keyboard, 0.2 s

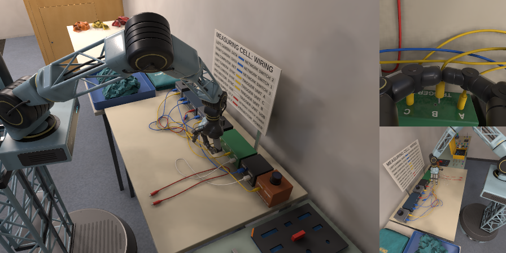R 102 853 917, -1 100 -1, -49 0 87, 0, tips 0 -12 158, 30 96 176, 0 8 160, -30 95 176. Base. Camera 909, 1 62 79, 100 -1 0

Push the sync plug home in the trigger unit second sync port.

> a17 r15 s1 e8 index 0 -1 0
